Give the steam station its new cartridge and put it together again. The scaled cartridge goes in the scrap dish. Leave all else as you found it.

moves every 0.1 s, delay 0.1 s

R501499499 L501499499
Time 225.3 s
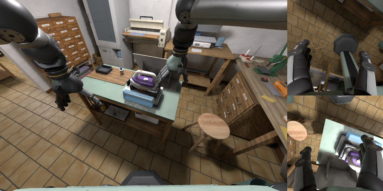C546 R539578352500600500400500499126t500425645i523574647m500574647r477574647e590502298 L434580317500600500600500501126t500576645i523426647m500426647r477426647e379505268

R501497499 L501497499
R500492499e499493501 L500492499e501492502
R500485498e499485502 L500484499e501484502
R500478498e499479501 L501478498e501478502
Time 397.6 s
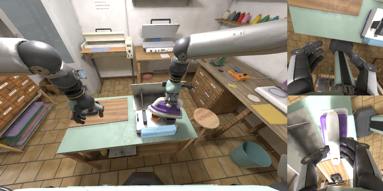C546 R538607347500600500491500400022t500479645i523518646m500518646r477518646e592509302 L438601314500600500598500519064t500542645i523460646m500460647r477460647e378511274

R477497499500487500500e479498508
R478500499500488500500e479500508
R481503498501490500500e484502507
R488508498501494500500e489505507
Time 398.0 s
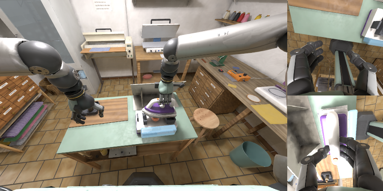C546 R528609347500600500509500400022t500479645i523518646m500518646r477518646e585509305 L438601314500600500598500519064t500542645i523460646m500460647r477460647e378511274

R496511498e493508507
R501510499500500501500e497507505
R501506498e498505503
R501501498e498503502
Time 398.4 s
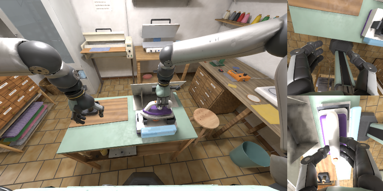C546 R527614347500600500511500401022t500479645i523518646m500518646r477518646e583512307 L438601314500600500598500519064t500542645i523460646m500460647r477460647e378511274

Re497501501
hold
hold
hold
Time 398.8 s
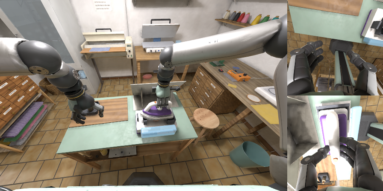C546 R527615347500600500511500401022t500479645i523518646m500518646r477518646e584512307 L438601314500600500598500519064t500542645i523460646m500460647r477460647e378511274

hold
hold
R502496498
hold
hold
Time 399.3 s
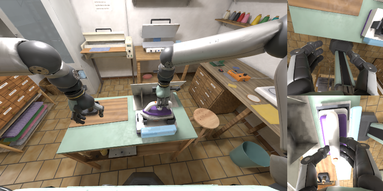C546 R527615347500600500511500401022t500479645i523518646m500518646r477518646e584512307 L438601314500600500598500519064t500542645i523460646m500460647r477460647e378511274

hold
R501497499
R501499499
R500501499
R500502499
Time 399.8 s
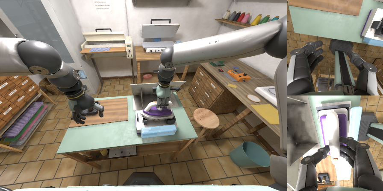C546 R527615347500600500511500401022t500479645i523518646m500518646r477518646e584512307 L438601314500600500598500519064t500542645i523460646m500460647r477460647e378511274

R501502498
R501502498
R501501498
R501500499
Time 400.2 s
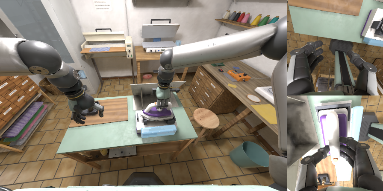C546 R527618347500600500511500401022t500479645i523518646m500518646r477518646e584514308 L438601314500600500598500519064t500542645i523460646m500460647r477460647e378511274

R501499498
R500498498
hold
hold
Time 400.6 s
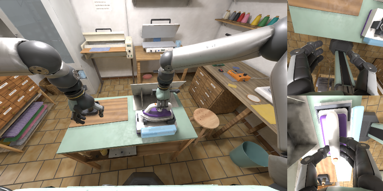C546 R527619347500600500511500401022t500479645i523518646m500518646r477518646e584515309 L438601314500600500598500519064t500542645i523460646m500460647r477460647e378511274

hold
R501498499
R500499499
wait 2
R500502499t500523490i500486494m500487495r500487495
Rt500508498i500495499m500495499r500496499
Rt500499500i500500501m500501500r500501500
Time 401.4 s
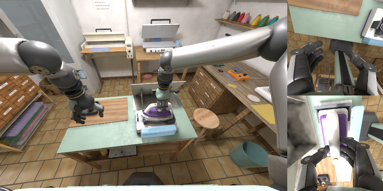C546 R527619348500600500511501401022t500479645i523518646m500518646r477518646e584515309 L438601314500600500598500519064t500542645i523460646m500460647r477460647e378511274

Ri500501500
Rt500499500m500501500r500501500
Ri500501500
Rt500497500i500503500m500503500r500503500
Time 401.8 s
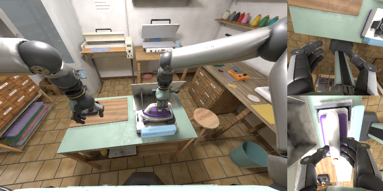C546 R527620348500600500511500401026t500477645i523520647m500520647r477521647e584515309 L438601314500600500598500519064t500542645i523460646m500460647r477460647e378511274

Rt500493500i500508500m500508500r500508500
Rt500489500i500511500m500511500r500511500
Rt500488500i500512500m500512500r500512500
Ri500509500m500509500r500509500
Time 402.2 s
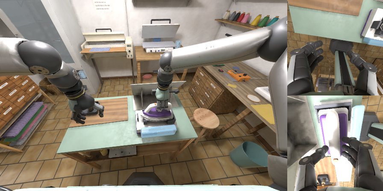C546 R527620348500600500511501401041t500470645i523528647m500528647r477529647e584515309 L438601314500600500598500519064t500542645i523460646m500460647r477460647e378511274

hold
hold
hold
hold
hold
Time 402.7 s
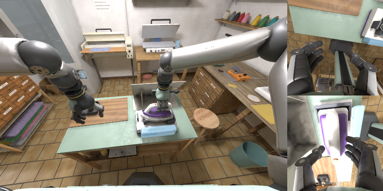C546 R527620348500600500511500401054t500463645i523535647m500535647r477535647e584515309 L438601314500600500598500519064t500542645i523460646m500460647r477460647e378511274

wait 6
R501491498t500497500i500503500m500503500r500503500
R501483498t500493500i500507500m500507500r500507500
R501475499t500490500i500510500m500510500r500510500
R501471499t500488500i500512500m500512500r500511500e497484492
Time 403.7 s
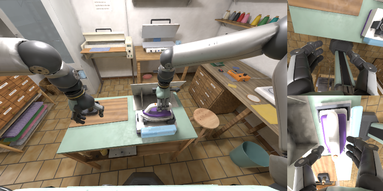C546 R527615347500600501511501401062t500460645i523539647m500539647r477539647e584513308 L438601314500600500598500519064t500542645i523460646m500460647r477460647e378511274

R502468499t500487500i500512500m500512500r500512500
R505470497500501499500t500487500i500512500m500512500r500512500
R510471494500503499500t500487500i500512500m500512500r500512500
R514473491500504500500t500487500i500512500m500512500r500512500
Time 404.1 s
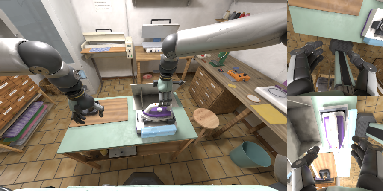C546 R529601346500600501509501400093t500444645i523555647m500555647r477555647e586505302 L438601314500600500598500519064t500542645i523460646m500460647r477460647e378511274

R518477488500505500500t500489500i500512500m500512500r500512500
R521480486499506500500t500489500i500511500m500511500r500512500
R523483486499507500500t500490500i500511499m500511499r500510500
R523485486500508500500t500490499r500508499
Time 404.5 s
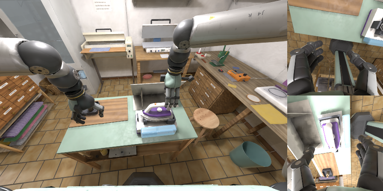C546 R537592342500600500500500400121t500431645i523570647m500570647r477570647e595501296 L438601314500600500598500519064t500542645i523460646m500460647r477460647e378511274

R524487484500508500500t500494500e521495482
R526489483500508500500t500496500
R526490483500509500500t500498500i500501500
R525492484500508500500
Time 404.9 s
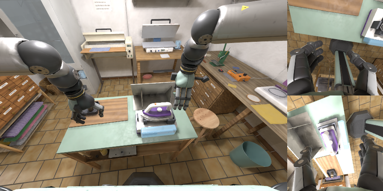C546 R547587336500600501489501401126t500425645i523573646m500573646r477574646e603500289 L438601314500600500598500519064t500542645i523460646m500460647r477460647e378511274

R523494486499507500500e515496483
R520496488499507500500e509492483
R515497490500505499500e507495487
R510498492500503499500e506500493
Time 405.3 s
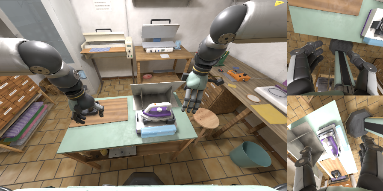C546 R556586330500600500478500402126t500424645i523574646m500573646r477574646e610499281 L438601314500600500598500519064t500542645i523460646m500460647r477460647e378511274

R506499495e503501498
R502499498500501500500
hold
hold
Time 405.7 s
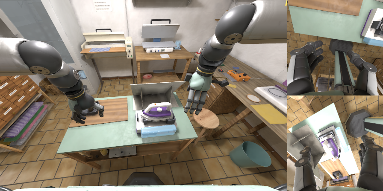C546 R558585329500600501476500403126t500424645i523574646m500573646r477574646e613499279 L438601314500600500598500519064t500542645i523460646m500460647r477460647e378511274

hold
hold
R500500499
hold
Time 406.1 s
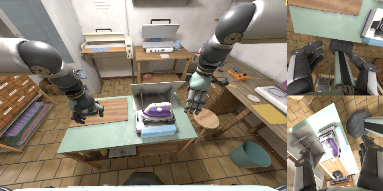C546 R558585329500600501476501403126t500424645i523574646m500574646r477574646e613499279 L438601314500600500598500519064t500542645i523460646m500460647r477460647e378511274

hold
hold
hold
hold
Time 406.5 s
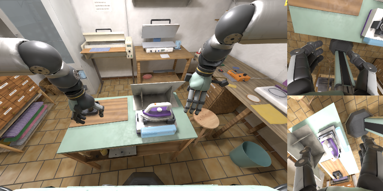C546 R558585329500600501476501403126t500424645i523574646m500574646r477574646e612499279 L438601314500600500598500519064t500542645i523460646m500460647r477460647e378511274

done
